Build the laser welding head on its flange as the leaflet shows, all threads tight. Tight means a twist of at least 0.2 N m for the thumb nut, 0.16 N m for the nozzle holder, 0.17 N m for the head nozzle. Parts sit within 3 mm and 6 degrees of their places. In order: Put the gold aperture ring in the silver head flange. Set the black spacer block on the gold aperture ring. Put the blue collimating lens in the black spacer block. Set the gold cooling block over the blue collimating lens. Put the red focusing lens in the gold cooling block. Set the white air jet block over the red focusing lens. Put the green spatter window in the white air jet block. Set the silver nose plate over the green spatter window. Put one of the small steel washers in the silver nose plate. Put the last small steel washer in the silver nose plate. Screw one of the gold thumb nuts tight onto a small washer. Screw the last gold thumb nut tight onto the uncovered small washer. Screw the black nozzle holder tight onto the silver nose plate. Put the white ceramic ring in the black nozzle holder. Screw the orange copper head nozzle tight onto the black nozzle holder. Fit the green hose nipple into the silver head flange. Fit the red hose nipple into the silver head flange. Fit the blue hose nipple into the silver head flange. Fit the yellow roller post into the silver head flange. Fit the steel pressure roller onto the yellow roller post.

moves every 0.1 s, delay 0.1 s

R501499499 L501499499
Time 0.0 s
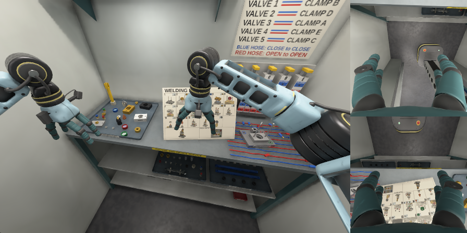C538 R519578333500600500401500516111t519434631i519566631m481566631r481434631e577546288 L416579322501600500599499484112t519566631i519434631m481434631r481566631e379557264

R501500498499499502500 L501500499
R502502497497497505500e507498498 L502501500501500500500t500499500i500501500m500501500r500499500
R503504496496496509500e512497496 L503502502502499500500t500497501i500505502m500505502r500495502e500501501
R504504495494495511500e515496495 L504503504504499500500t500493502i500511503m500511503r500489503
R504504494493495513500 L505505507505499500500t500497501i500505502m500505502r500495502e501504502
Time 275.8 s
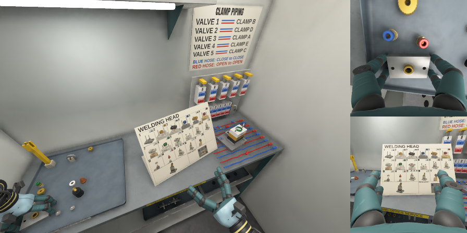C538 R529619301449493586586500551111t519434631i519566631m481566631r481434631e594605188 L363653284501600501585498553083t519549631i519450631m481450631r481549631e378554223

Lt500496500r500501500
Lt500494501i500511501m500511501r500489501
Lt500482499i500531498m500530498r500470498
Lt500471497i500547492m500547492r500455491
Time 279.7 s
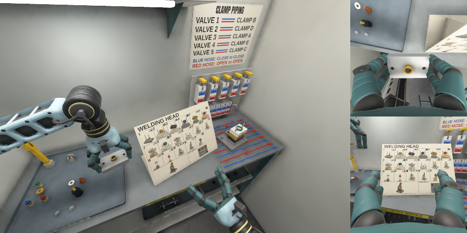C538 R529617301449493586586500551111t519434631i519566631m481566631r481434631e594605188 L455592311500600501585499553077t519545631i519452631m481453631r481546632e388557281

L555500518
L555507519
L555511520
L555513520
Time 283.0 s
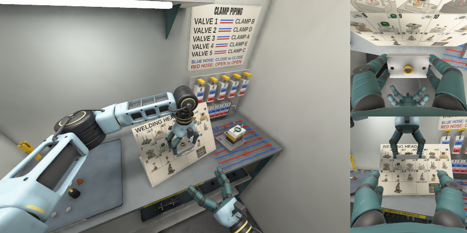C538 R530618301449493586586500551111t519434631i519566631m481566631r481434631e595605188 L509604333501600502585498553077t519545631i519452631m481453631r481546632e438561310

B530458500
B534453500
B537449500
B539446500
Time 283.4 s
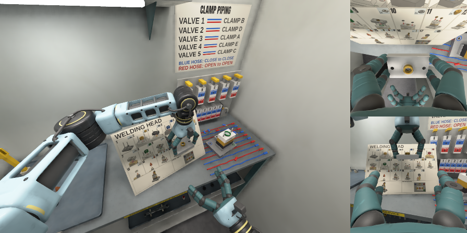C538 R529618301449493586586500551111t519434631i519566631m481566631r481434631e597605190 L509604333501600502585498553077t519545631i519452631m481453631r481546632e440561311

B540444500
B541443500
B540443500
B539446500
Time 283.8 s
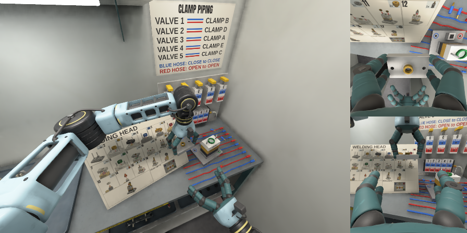C538 R529618301449493586586500551111t519434631i519566631m481566631r481434631e593605187 L509605332501600502585499553077t519545631i519452631m481453631r481546632e436561309

B537449500
B533454500
B529459500
B525466500
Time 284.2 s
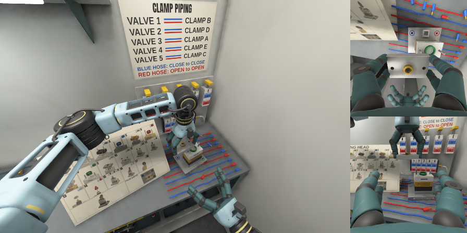C538 R529618300449493586586500551111t519434631i519566631m481566631r481434631e595605188 L508605332500600502585499553077t519545631i519452631m481453631r481546632e437561310

B520473500
B513481500
B507489500
hold
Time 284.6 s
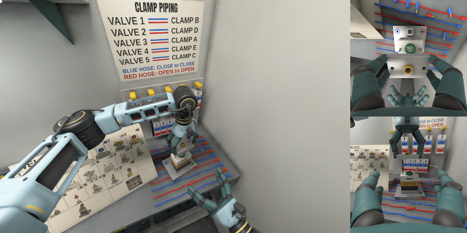C538 R528618300449493586586500551111t519434631i519566631m481566631r481434631e592605187 L508605332500600502585499553077t519545631i519452631m481453631r481546632e435561309

hold
hold
hold
hold
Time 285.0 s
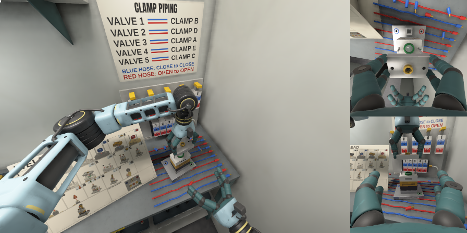C538 R529618301449493586586500551111t519434631i519566631m481566631r481434631e594605188 L509604332501600502585498553077t519545631i519452631m481453631r481546632e437561310

hold
hold
hold
hold
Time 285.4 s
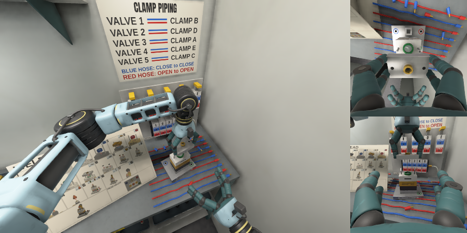C538 R529618301449493586586500551111t519434631i519566631m481566631r481434631e593605187 L509604332501600502585499553077t519545631i519452631m481453631r481546632e436561309

hold
hold
L499500500
L499501500
L498503501
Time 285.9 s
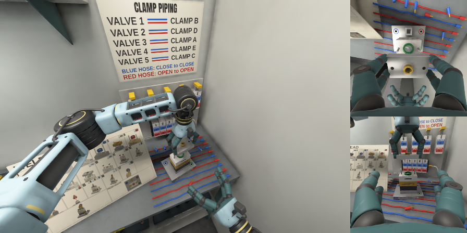C538 R529618301449493586586500551111t519434631i519566631m481566631r481434631e593605187 L509605333501600502585499553077t519545631i519452631m481453631r481546632e436561309

L498506502
L497508503
L497510504
L496511505500501500500
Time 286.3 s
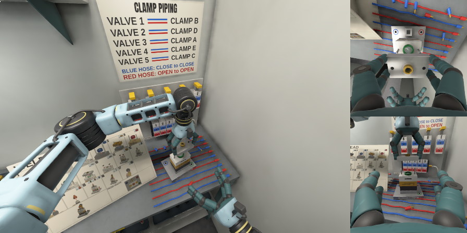C538 R529618301449493586586500551111t519434631i519566631m481566631r481434631e593605187 L508607334501600502585499553077t519545631i519452631m481453631r481546632e436562309

L496511505
L496511505
L497511503
L498510502
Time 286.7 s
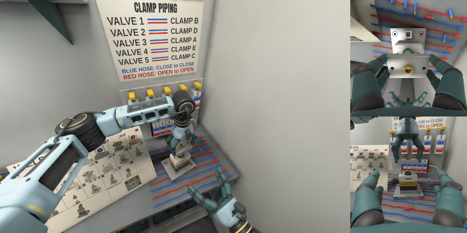C538 R529618301449493586586500551111t519434631i519566631m481566631r481434631e593605187 L507611336501600501585499552077t519545631i519452631m481453631r481546632e436564309

L498508501
L499506500
L499505500
hold
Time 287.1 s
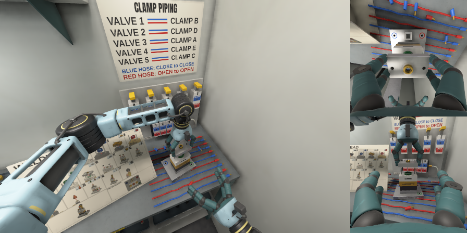C538 R529618301449493586586500551111t519434631i519566631m481566631r481434631e593605187 L507613336501600501585499552077t519545631i519452631m481453631r481546632e435565309

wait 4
L499499498
hold
L499500498
L500501498
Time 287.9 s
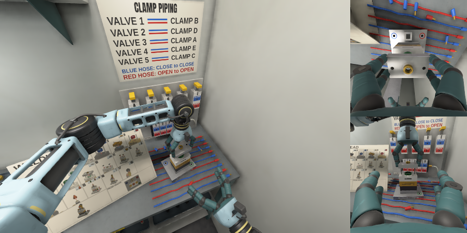C538 R529618301449493586586500551111t519434631i519566631m481566631r481434631e593605187 L507614336501600501585499552077t519545631i519452631m481453631r481546632e435565309

hold
L500502499
L499502499
L499502499
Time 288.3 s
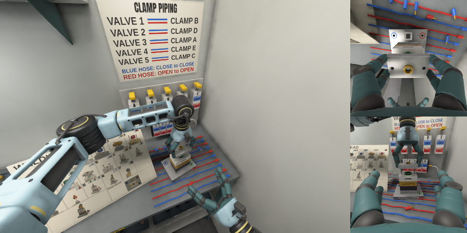C538 R529618301449493586586500551111t519434631i519566631m481566631r481434631e593605187 L507615336501600501585499552077t519545631i519452631m481453631r481546632e435566309

L499502499
L499502499
L499503499
L499503499
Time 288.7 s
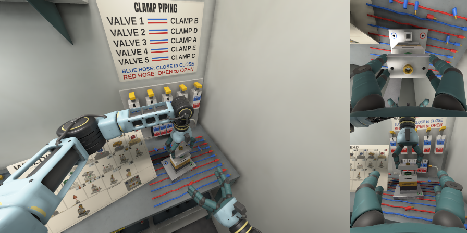C538 R529618301449493586586500551111t519434631i519566631m481566631r481434631e593605187 L507616336501600501585499552077t519545631i519452631m481453631r481546632e435566309

L499503499
L500504499
L500505499
L500506499
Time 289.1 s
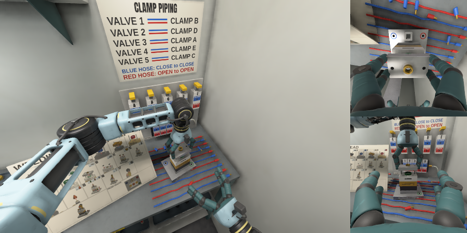C538 R529618301449493586586500551111t519434631i519566631m481566631r481434631e593605187 L507617336501600501585499552077t519545631i519452631m481453631r481546632e435567309

L499507499
L499507499
L499507499
L499507499
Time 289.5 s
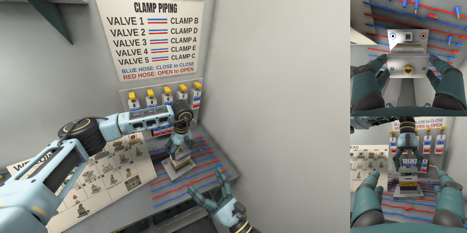C538 R529618301449493586586500551111t519434631i519566631m481566631r481434631e593605187 L507620336501600501586499552077t519545631i519452631m481453631r481546632e435568309

L499506499
L499505499
L500504499
L500503499
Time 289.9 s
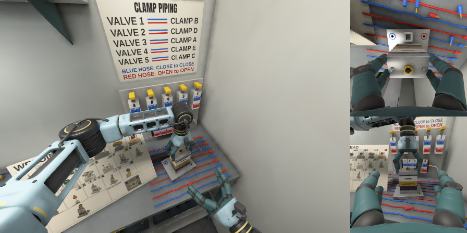C538 R529618301449493586586500551111t519434631i519566631m481566631r481434631e593605187 L507622336501600501585499552077t519545631i519452631m481453631r481546632e435569308

L500503499
L499503499
L499503499
L499503499
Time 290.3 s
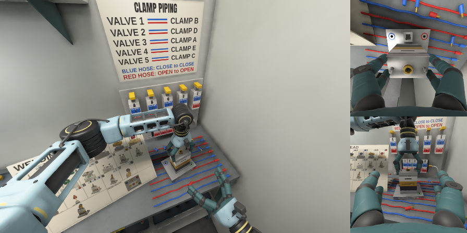C538 R529618301449493586586500551111t519434631i519566631m481566631r481434631e593605187 L507623336501600501586499552077t519545631i519452631m481453631r481546632e435569308

hold
L499501499
hold
hold
L499499499
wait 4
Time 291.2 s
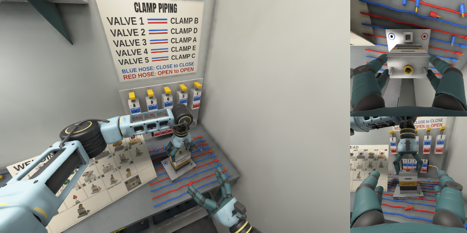C538 R529618301449493586586500551111t519434631i519566631m481566631r481434631e593605188 L507624336501600501585499552080t519547631i519451631m481451631r481547631e435569308

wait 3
Lt500479498i500534495m500534495r500466495
Lt500494500i500510500m500510500r500490500
Lt500501500i500499500m500499500r500501500
Lt500503500i500497500m500497500r500503500
Lt500506500i500495500m500495500r500505500
Lt500510500i500492500m500492500r500509500
Lt500508500i500494500m500494500r500507500
Lt500504500i500498500m500497500
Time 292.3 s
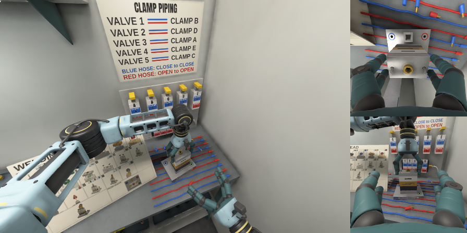C538 R529618301449493586586500551111t519434631i519566631m481566631r481434631e593605188 L507624336501600501585499552093t519554631i519445631m481445631r481553632e435569308

hold
L500496499t500499500m500501500
L500492499
L500485499
